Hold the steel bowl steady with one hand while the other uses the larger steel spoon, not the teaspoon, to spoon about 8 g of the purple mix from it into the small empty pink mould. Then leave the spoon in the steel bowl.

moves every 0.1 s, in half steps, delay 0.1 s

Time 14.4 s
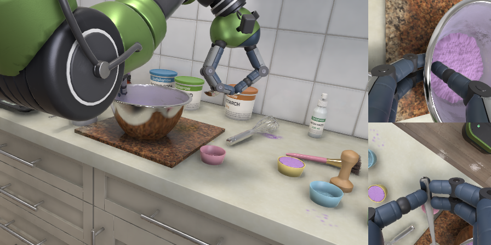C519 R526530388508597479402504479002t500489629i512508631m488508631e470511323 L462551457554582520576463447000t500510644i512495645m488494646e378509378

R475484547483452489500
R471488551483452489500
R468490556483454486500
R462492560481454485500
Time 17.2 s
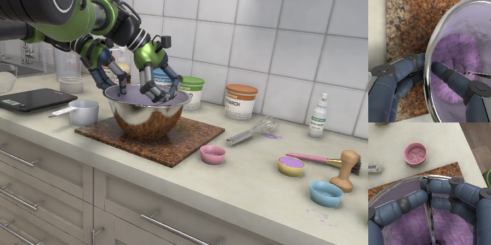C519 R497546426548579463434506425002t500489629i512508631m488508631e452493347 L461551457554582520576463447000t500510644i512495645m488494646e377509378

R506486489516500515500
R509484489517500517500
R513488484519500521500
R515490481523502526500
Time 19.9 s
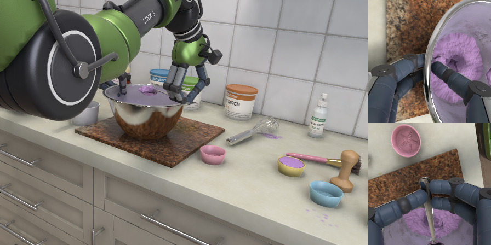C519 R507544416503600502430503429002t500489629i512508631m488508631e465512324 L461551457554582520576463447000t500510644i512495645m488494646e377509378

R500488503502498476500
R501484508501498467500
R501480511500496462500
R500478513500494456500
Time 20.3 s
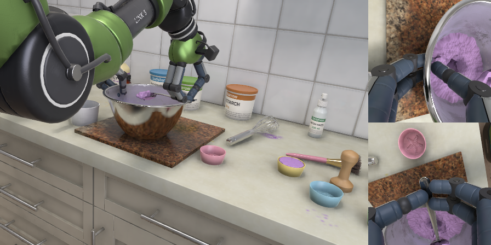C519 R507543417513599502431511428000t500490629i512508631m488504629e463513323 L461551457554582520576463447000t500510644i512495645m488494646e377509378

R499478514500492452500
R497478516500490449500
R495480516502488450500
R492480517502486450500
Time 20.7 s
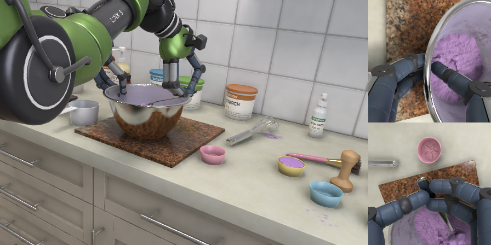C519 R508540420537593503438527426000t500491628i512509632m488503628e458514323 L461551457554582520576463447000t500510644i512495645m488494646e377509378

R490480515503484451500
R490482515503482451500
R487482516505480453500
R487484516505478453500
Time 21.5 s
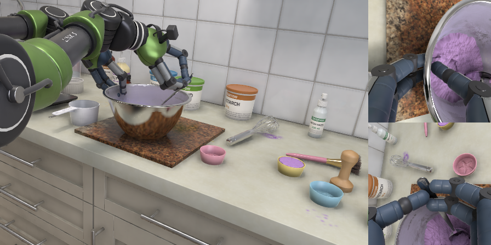C519 R506534426576563518475553419000t500491628i512509632m488503628e451518316 L461551457554582520576463447000t500510644i512495645m488494646e378509378

R483490515504472460500
R484492513503474464500
R486494512503478471500
R490494510500482477500t500502500i500496498m500502501
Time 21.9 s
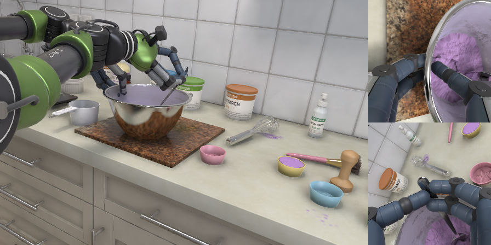C519 R504532429584544531500557418000t500492627i512508631m488503628e450521311 L461551457554582520576463447000t500511645i512495645m488494645e377509378

R493496505
hold
hold
hold
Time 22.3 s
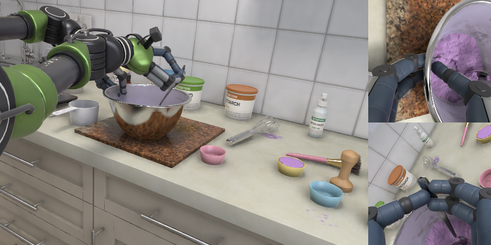C519 R502531431586536537511557419000t500492628i512508631m488504628e450521309 L461551457554582520576463447000t500511645i512495645m488494645e377509378

hold
hold
hold
hold
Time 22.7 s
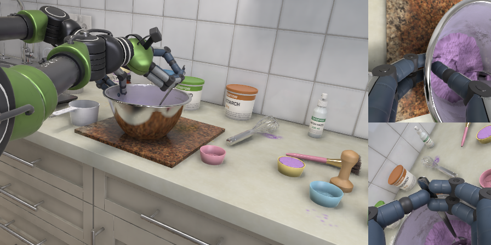C519 R502531431586536537512557419000t500492629i512508631m488504628e450521309 L461551457554582520576463447000t500511645i512495645m488494645e377509378

hold
hold
hold
hold
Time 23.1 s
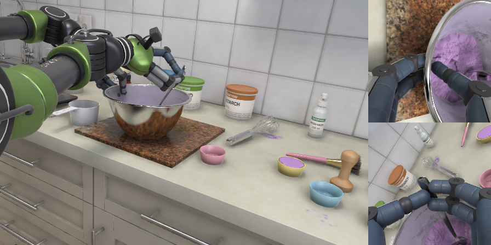C519 R502531431586536537512557419000t500492629i512508631m488504628e450521309 L461551457554582520576463447000t500511645i512495645m488494645e377509378

hold
hold
hold
hold
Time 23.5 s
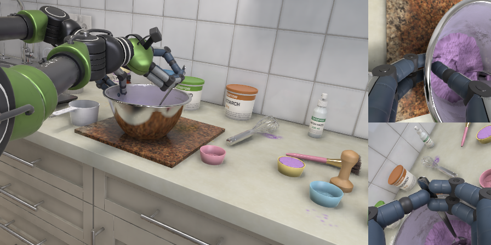C519 R502531431586536537512557419000t500492629i512508631m488504628e450521309 L461551457554582520576463447000t500511645i512495645m488494645e378509378

hold
hold
hold
hold
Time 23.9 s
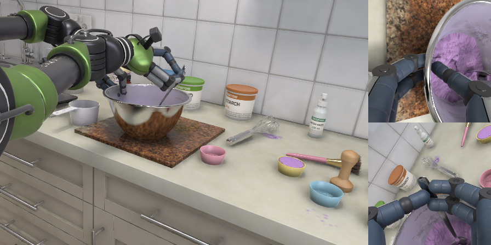C519 R502531431586536537512557419000t500492629i512508631m488504628e450521309 L461551457554582520576463447000t500511645i512495645m488494645e378509378

hold
hold
hold
hold
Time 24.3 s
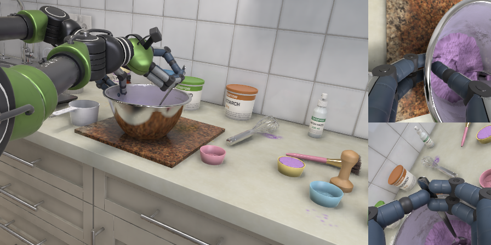C519 R502531431586536537512557419000t500492629i512508631m488504628e450521309 L461551457554582520576463447000t500511645i512495645m488494645e378509378

hold
hold
hold
hold
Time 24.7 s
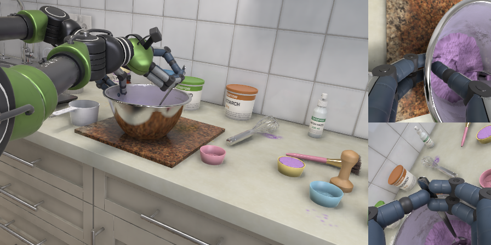C519 R502531431586536537512557419000t500492629i512508631m488504628e450521309 L461551457554582520576463447000t500511645i512495645m488494645e378509378

hold
hold
hold
hold
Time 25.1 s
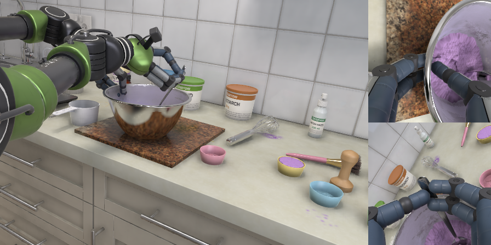C519 R502531431586536537512557419000t500492629i512508631m488504628e450521309 L461551457554582520576463447000t500511645i512495645m488494645e378509378

hold
hold
hold
Li500506497m500507497
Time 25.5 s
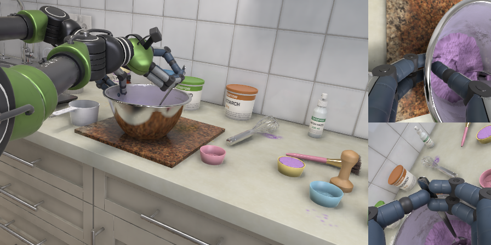C519 R502531431586536537512557419000t500492629i512508631m488504628e450521309 L461551457554582520576463447000t500511645i512495645m488494645e378509378

hold
hold
hold
hold
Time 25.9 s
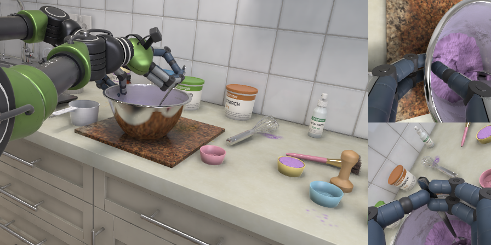C519 R502531431586536537512557419000t500492629i512508631m488504628e450521309 L461551457554582520576463447000t500511645i512496645m488494645e378509378

hold
hold
hold
hold
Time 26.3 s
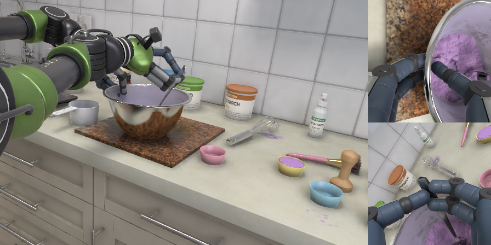C519 R502531431586536537512557419000t500492629i512508631m488504628e450521309 L461551457554582520576463447000t500511645i512496645m488494645e378509378

hold
hold
hold
hold
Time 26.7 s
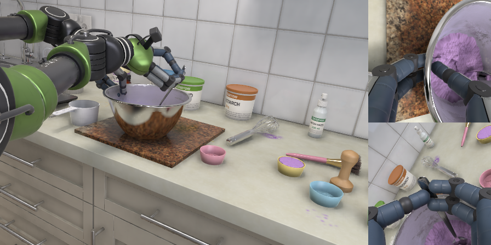C519 R502531431586536537512557419000t500492629i512508631m488504628e450521309 L461551457554582520576463447000t500511645i512496645m488494645e378509378

hold
hold
hold
hold
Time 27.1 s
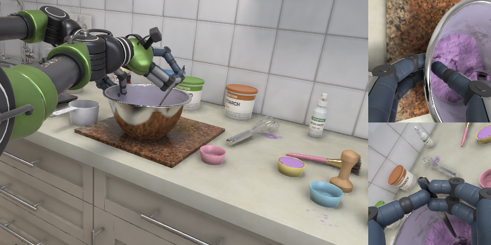C519 R502531431586536537512557419000t500492629i512508631m488504628e450521309 L461551457554582520576463447000t500511645i512496645m488494645e378509378

hold
R501498496499504502500
R504500495497512503500
R506500492497522507500
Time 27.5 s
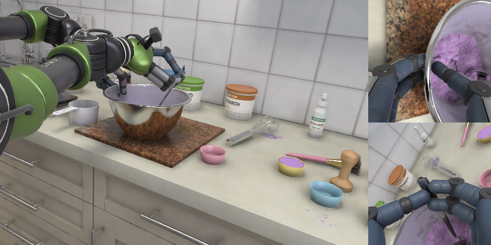C519 R502531431586536537511557418000t500492629i512508631m488504628e450521309 L461551457554582520576463447000t500511645i512496645m488494645e378509378

R508502491494530511500
R510502488492538514500
R511504486490542515500
R511504483489546517500
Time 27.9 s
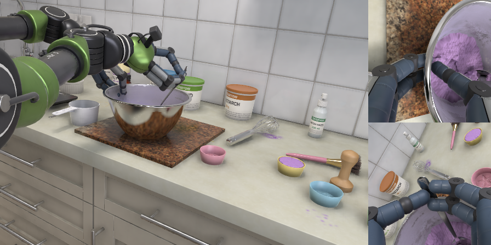C519 R504532429588541524497555416000t500492629i512508631m488504628e450519314 L461551457554582520576463447000t500511645i512496645m488494645e378509378

R511506483491546518500
R509504482491546518500
R509506482491546521500
R509506479491546521500
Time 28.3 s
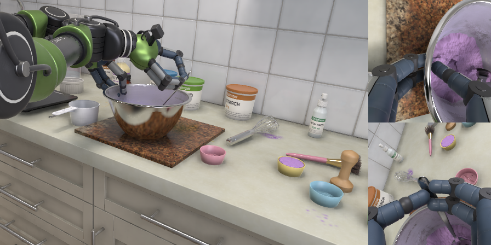C519 R506533427587550500472549417000t500492629i512508631m488504628e449513325 L461551457554582520576463447000t500511645i512496645m488494645e377509378

R509508479492544522500
R509508476492542522500
R509508476494542523500
R507510475496540525500
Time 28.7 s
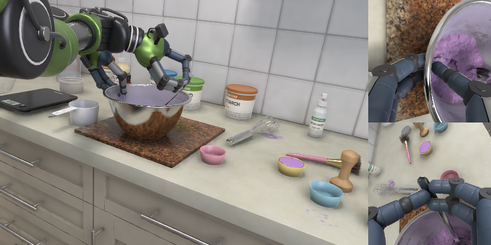C519 R507535423578559478448541425000t500492629i512508631m488504628e450505336 L461551457554582520576463447000t500511645i512496645m488494645e377509378

R507510475496538525500
R506512474497536523500
R504510475498532522500
R505510478498526519500
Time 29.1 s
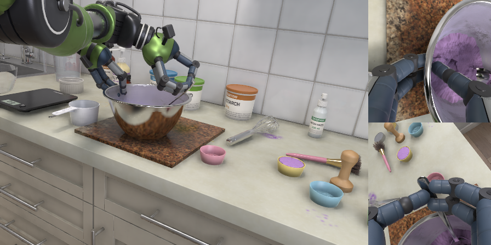C519 R508537420563567461429531437000t500492629i512508631m488504628e453497344 L461551457554582520576463447000t500511645i512496645m488494645e377509378

R504506483499520514500
R502502488500514510500
R499500492
hold
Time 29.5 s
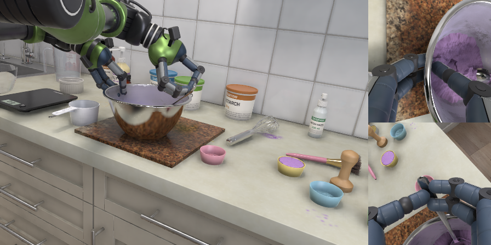C519 R508539417552571453419524446000t500492629i512508631m488504628e455492347 L461551457554582520576463447000t500511645i512496645m488494645e377509378

hold
hold
hold
hold
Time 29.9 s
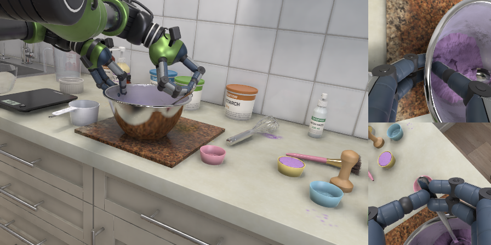C519 R508539417551572453418523448000t500492629i512508631m488504628e456492348 L461551457554582520576463447000t500511645i512496645m488494645e377509378

R502498494
hold
hold
hold
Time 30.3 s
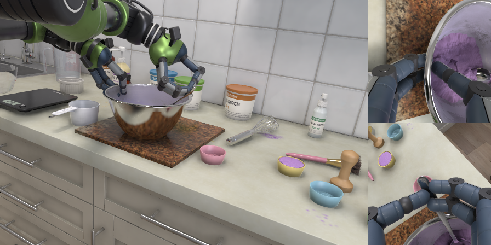C519 R508539417551572453418523448000t500492629i512508631m488504628e456492348 L461551457554582520576463447000t500511645i512496645m488494645e377509378

hold
hold
hold
hold
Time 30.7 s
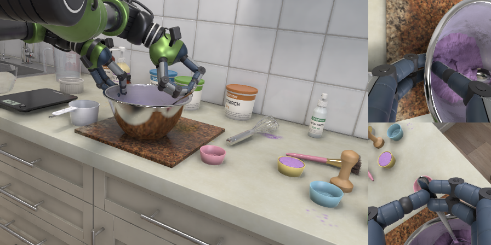C519 R508539417551572453418523448000t500492629i512508631m488504628e456492348 L461551457554582520576463447000t500511645i512496645m488494645e377509378

hold
hold
hold
hold
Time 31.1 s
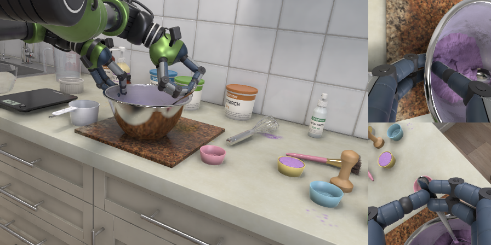C519 R508539417551572453418523448000t500492629i512508631m488504628e456492348 L461551457554582520576463447000t500511645i512496645m488495645e377509378

hold
hold
hold
hold
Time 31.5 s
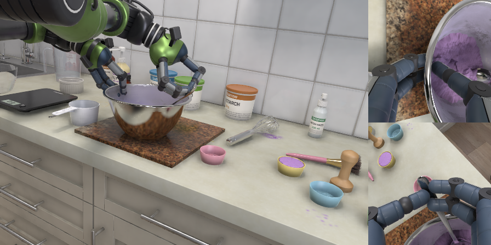C519 R508539417551572453418523448000t500492629i512508631m488504628e456492348 L461551457554582520576463447000t500511645i512496645m488495645e377509378

hold
hold
hold
hold
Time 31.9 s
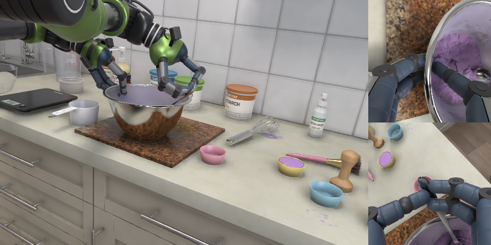C519 R508539417551572453418523448000t500492629i512508631m488504628e456492348 L461551457554582520576463447000t500511645i512496645m488495645e377509378

hold
hold
hold
hold
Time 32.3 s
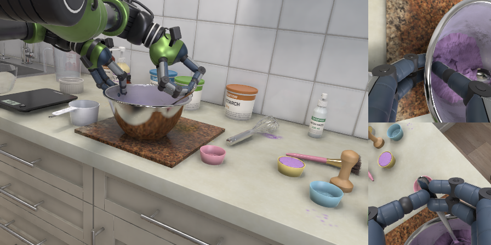C519 R508539417551572453418523448000t500492629i512508631m488504628e456492348 L461551457554582520576463447000t500511645i512496645m488495645e377509378

hold
hold
hold
hold
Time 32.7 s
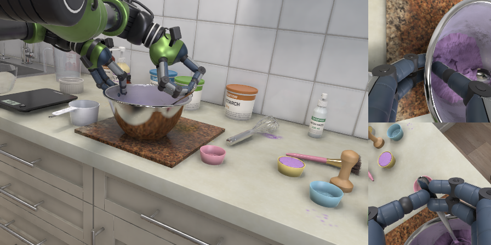C519 R508539417551572453418523448000t500492629i512508631m488504628e456492348 L461551457554582520576463447000t500511645i512496645m488495645e377509378

hold
hold
hold
hold
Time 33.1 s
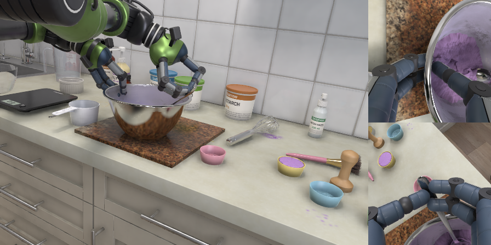C519 R508539417551572453418523448000t500492629i512508631m488504628e456492348 L461551457554582520576463447000t500511645i512496645m488495645e377509378

hold
hold
R502502494502498501500
R503504493502498504500
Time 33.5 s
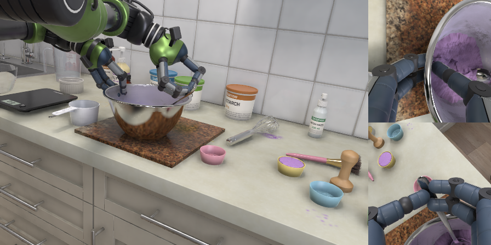C519 R508539417551572453418523448000t500492629i512508631m488504628e456492348 L461551457554582520576463447000t500511645i512496645m488495645e377509378

R505506491503500505500
R505504491503500505500
R505504491t500498499i500501498m500505502 Lt500492497i500506497m500506498
Rt500490500i500509499m500513503
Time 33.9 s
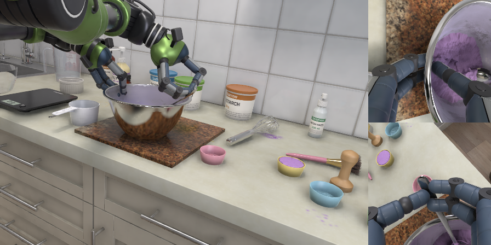C519 R508540416549574454418522448000t500492629i512508631m488503627e456493347 L461551457554582520576463447000t500511645i512496645m488495645e377509378

Rt500485501i500513499m500514503
Ri500513499m500516503
R500498497i500509498m500518503
Ri500505498m500517503
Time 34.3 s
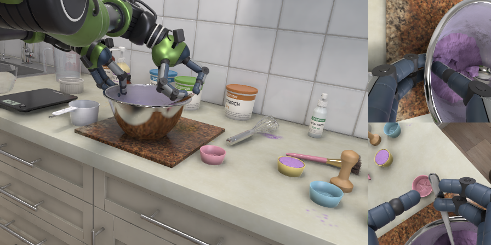C519 R509540416548575455418522448021t500479630i512521632m488513628e456494346 L461551457554582520576463447000t500511645i512496645m488494646e377509378

Rm500515504
R499500494500498500500i500498498m500513504
R502500494495490503500i500495498m500511505
R503500493489480507500i500493497
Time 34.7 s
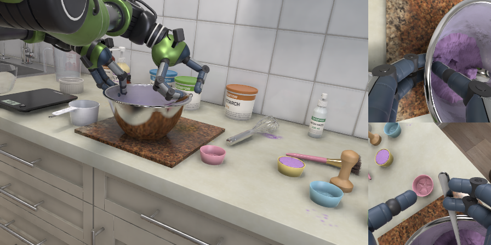C519 R509540416548575455418522448033t500476630i512530632m488523628e456494346 L461551457554582520576463447000t500511645i512496645m488494646e377509378

R503500493483470512500i500491497
R505500491480464515500i500491496m500509506
R506500492477460515500i500491496
R508500491479462514500i500491495m500508507
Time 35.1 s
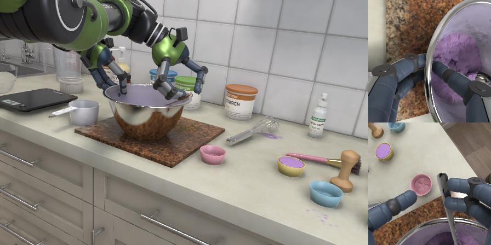C519 R509540416550575456424513437033t500476630i512528632m488524628e456498343 L461551457554582520576463447000t500511645i512496645m488495646e378509378

R504498495485472509500i500498500m500497500
Ri500502502m500492497
R500496497m500492497
Rm500495498
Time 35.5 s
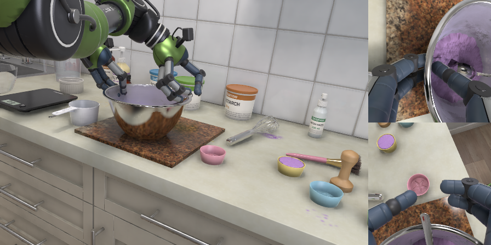C519 R510540415553574458435503424031t500476630i512521629m488528633e457501339 L461551457554582520576463447000t500511645i512496645m488495646e377509378

hold
hold
hold
hold
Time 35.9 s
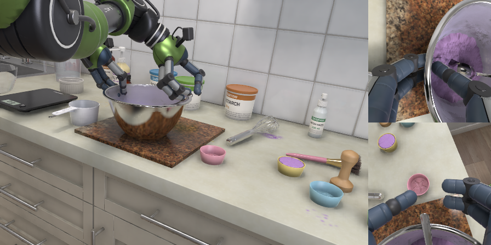C519 R510540415553574458436502423029t500476630i512522630m488523631e457501339 L461551457554582520576463447000t500511645i512496645m488495646e377509378

hold
hold
hold
hold
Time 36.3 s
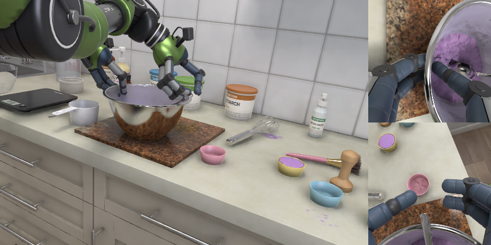C519 R510540415553574458436502424029t500476630i512522630m488523631e457501339 L461551457554582520576463447000t500511645i512496645m488495646e377509378

hold
hold
hold
hold
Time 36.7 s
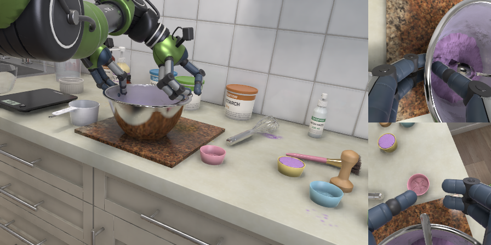C519 R510540415553574458436502424029t500476630i512522630m488523631e457501339 L461551457554582520576463447000t500511645i512496645m488495646e377509378

hold
hold
hold
hold
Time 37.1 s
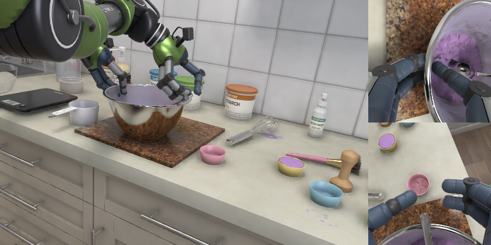C519 R510540415553574458436502424029t500476630i512522630m488523631e457501339 L461551457554582520576463447000t500511645i512496645m488495646e377509378

hold
hold
hold
hold
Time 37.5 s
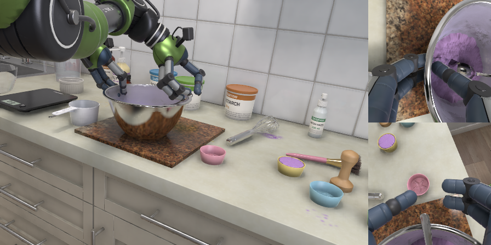C519 R510540415553574458436502424029t500476630i512522630m488523631e457501339 L461551457554582520576463447000t500511645i512496645m488495646e377509378

hold
Li500505498m500507497
hold
hold
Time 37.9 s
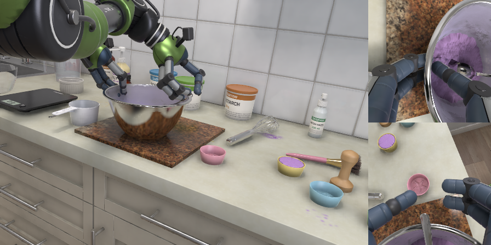C519 R510540415553574458436502424029t500476630i512522630m488523631e457501339 L461551457554582520576463447000t500511645i512496645m488495646e377509378

hold
hold
hold
hold
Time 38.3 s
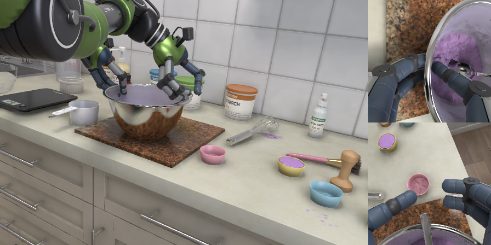C519 R510540415553574458436502424029t500476630i512522630m488523631e457501339 L461551457554582520576463447000t500511645i512496645m488495646e377509378

hold
hold
hold
hold
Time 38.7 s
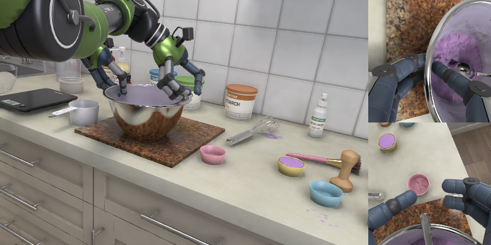C519 R510540415553574458436502424029t500476630i512522630m488523631e457501339 L461551457554582520576463447000t500511645i512496645m488495646e377509378

hold
hold
hold
hold
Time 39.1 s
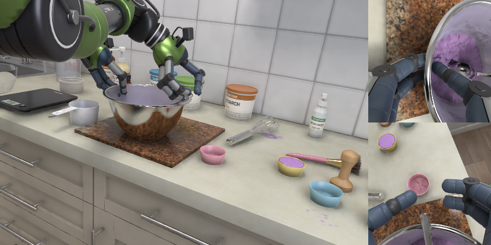C519 R510540415553574458436502424029t500476630i512522630m488523631e457501339 L461551457554582520576463447000t500511645i512496645m488495646e377509378

hold
hold
hold
hold
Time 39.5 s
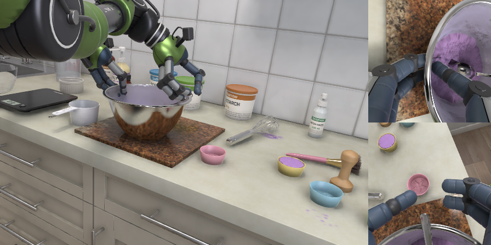C519 R510540415553574458436502424029t500476630i512522630m488523631e457501339 L461551457554582520576463447000t500511645i512496645m488495646e377509378

hold
hold
hold
hold
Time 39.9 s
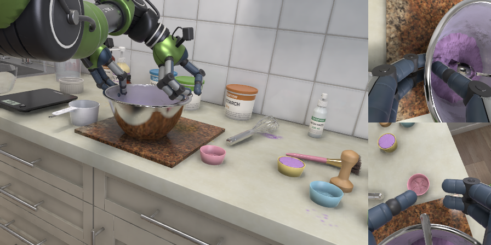C519 R510540415553574458436502424029t500476630i512522630m488523631e457501339 L461551457554582520576463447000t500511645i512496645m488495646e377509378

hold
hold
hold
hold
